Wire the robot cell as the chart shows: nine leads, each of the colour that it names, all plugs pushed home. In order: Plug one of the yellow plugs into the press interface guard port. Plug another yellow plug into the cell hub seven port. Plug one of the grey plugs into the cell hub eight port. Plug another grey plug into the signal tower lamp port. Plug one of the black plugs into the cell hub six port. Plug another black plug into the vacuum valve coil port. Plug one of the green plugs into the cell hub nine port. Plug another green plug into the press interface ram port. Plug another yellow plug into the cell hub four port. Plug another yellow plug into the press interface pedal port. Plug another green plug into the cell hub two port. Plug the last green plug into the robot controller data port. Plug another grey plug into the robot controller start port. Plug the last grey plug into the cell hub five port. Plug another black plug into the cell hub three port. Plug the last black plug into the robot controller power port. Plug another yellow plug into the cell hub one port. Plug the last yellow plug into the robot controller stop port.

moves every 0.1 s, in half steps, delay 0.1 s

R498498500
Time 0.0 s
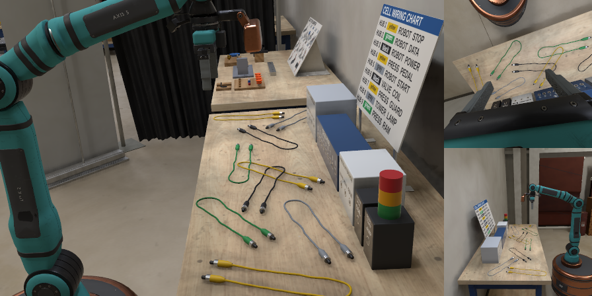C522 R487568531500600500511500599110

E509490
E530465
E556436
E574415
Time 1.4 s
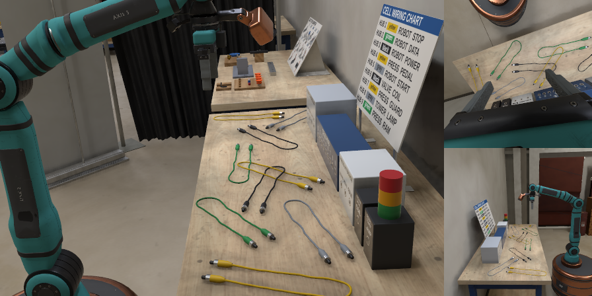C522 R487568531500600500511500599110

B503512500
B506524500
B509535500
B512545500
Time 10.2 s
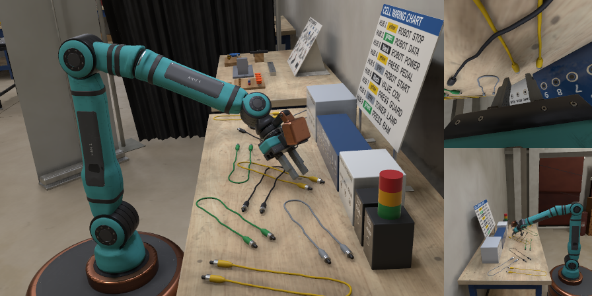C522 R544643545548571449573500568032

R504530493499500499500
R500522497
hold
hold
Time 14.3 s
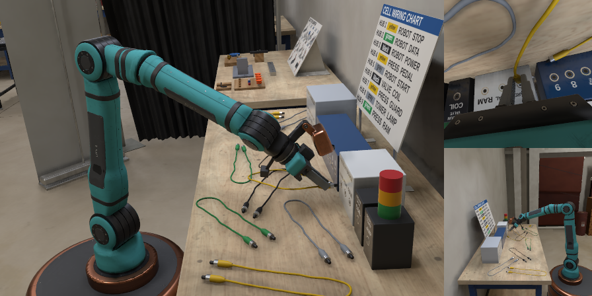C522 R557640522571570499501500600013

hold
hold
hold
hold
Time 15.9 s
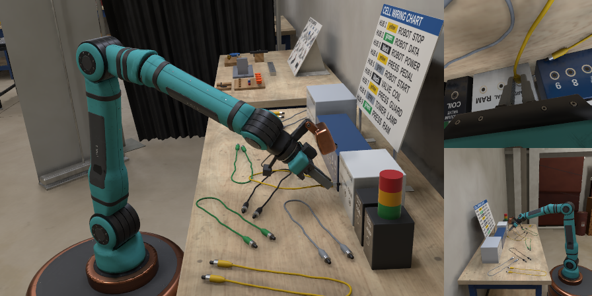C522 R558639522571570499502500600013

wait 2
R502498502
R506498502
R508498502
R508496502
R508496502
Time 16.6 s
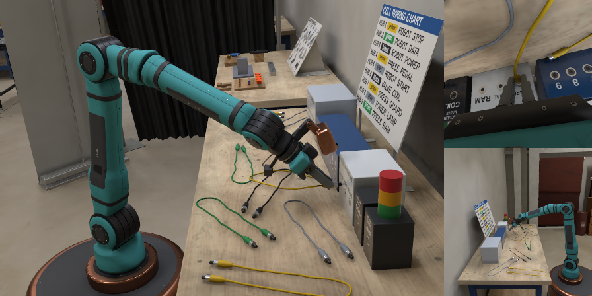C522 R559639522571571499502500600013

R510496502
R512496502
R512494502
hold
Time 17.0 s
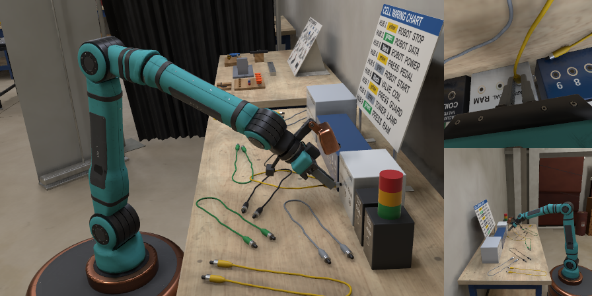C522 R560639522571571499502500600013

R508496500
hold
hold
hold
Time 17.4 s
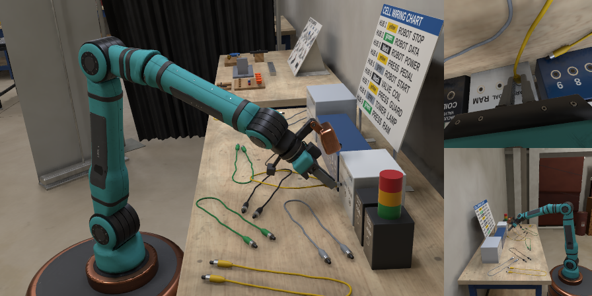C522 R561639522570571499501500600013

R508496502
R510496502500500496500
R512496500
hold
R508496500500500496500
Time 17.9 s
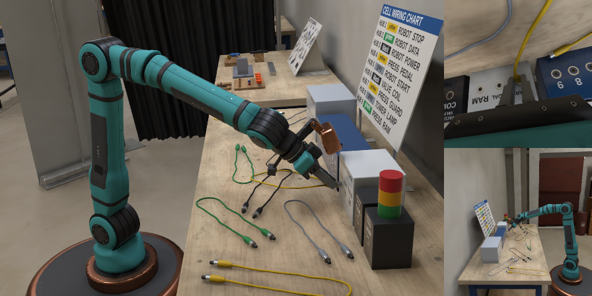C522 R561639522570571499501500600013

R508498500
hold
hold
R508498500500500496500
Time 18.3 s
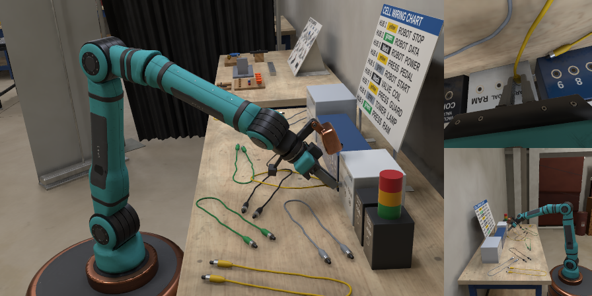C522 R562639522571571500501499600013

hold
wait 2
R504496502
R500496502
R498494502500500498500
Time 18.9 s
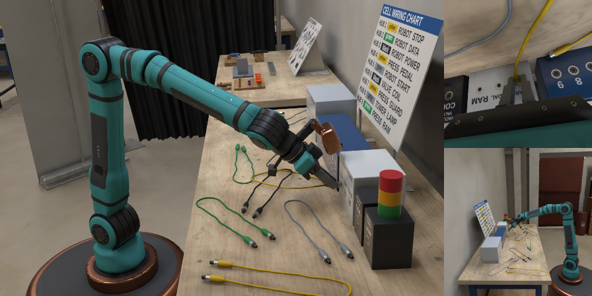C522 R562639522571570500501499600013

R494494500500500500500
hold
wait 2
R496494502498500500515
R496494502498500500512
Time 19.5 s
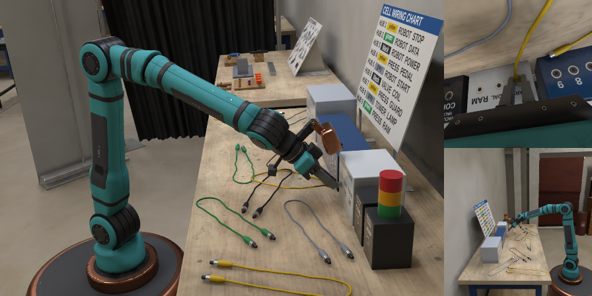C522 R562639522571571500501499600013

hold
hold
R496496502
R486484502
R474470506500502500500
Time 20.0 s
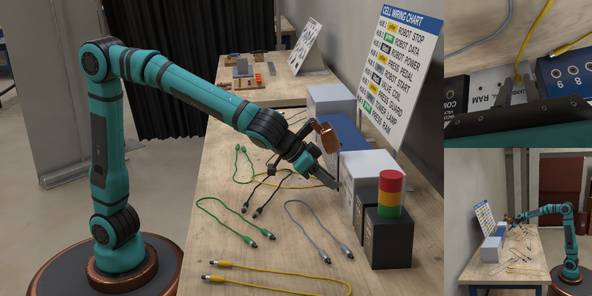C522 R561639522571571499501500600025

R470462518500514500500
R471464534500526500500
R478476549500536500500
R484488555500542498500
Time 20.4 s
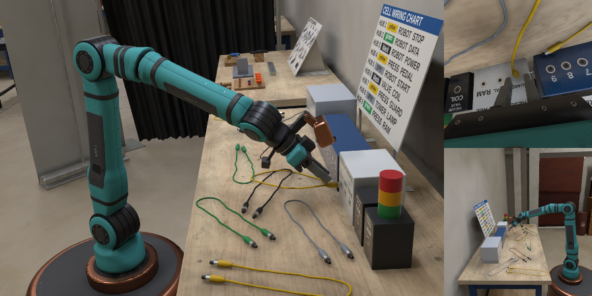C522 R557634524571571495507499600025

R491498558500542498500
R495500556500542498500
R496500555499540498500
R496498552499540498500
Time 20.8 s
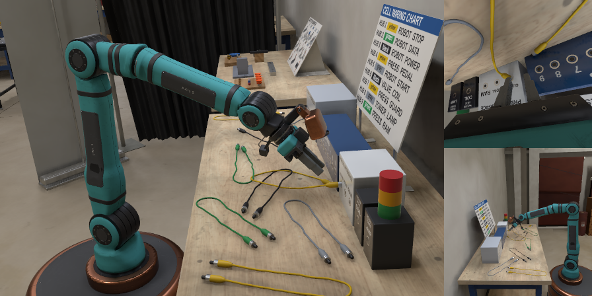C522 R555633533568571479531499595025

R493496554499542498500
R494498558500544500500
R496500561497546499500
R499502559497546499500
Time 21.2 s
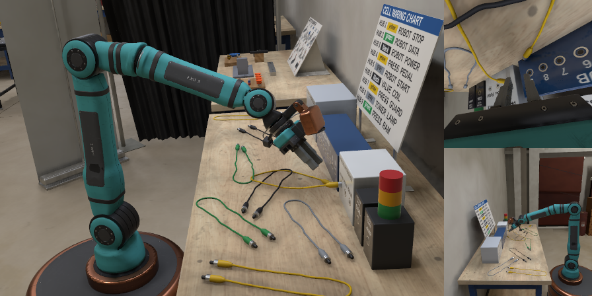C522 R555633541562570465550499587025

R499502557499548498500
R494500556499548498500
R491504552499544499500
R493512546499538499500
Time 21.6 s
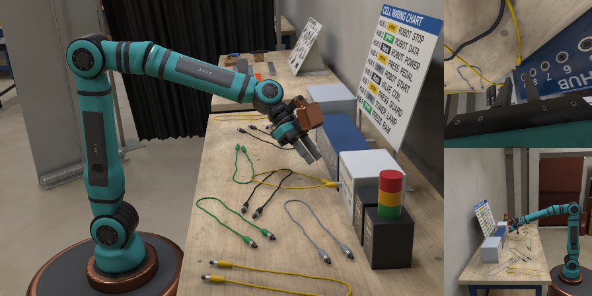C522 R554634552549570447573500568025

R499524530500528500500
R502534514
R502530501
R498520499
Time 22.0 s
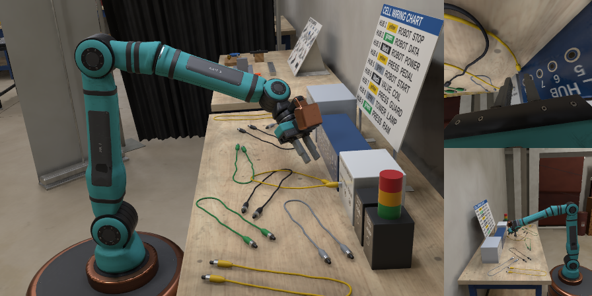C522 R554638558539569439584500554025

R498508499
hold
hold
hold
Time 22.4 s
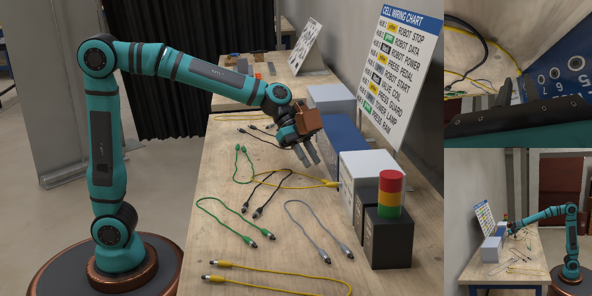C522 R554641558538569439585500553025

R500504496
R504510493
R507520488
R508528486
R508534484500502500500
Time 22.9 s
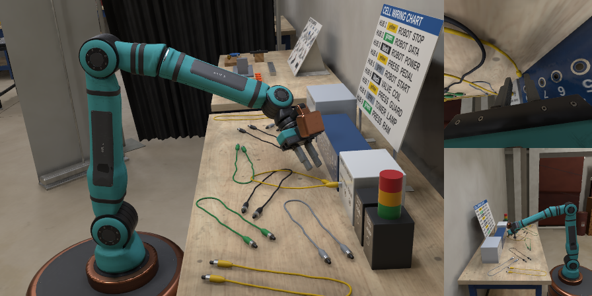C522 R555642557538569439585500553025

R507534485
R504528490
R502520497
R500510500
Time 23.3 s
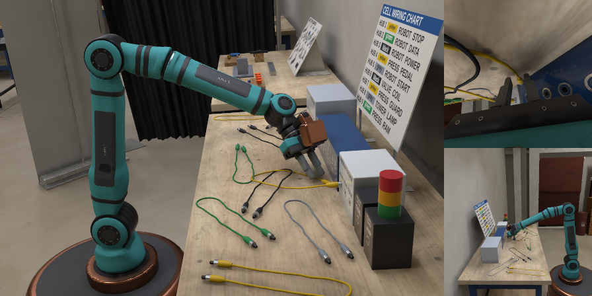C522 R557649554538569439585500552025

hold
hold
hold
R497498501500500500474
hold
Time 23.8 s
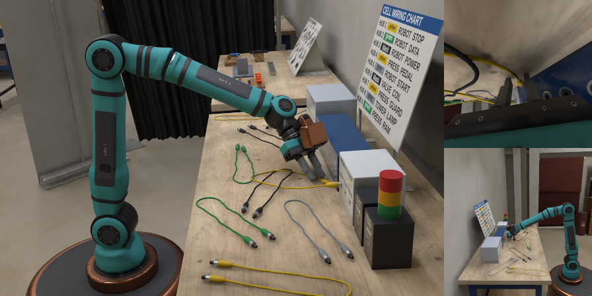C522 R557650554538569439585500552025

hold
hold
hold
hold
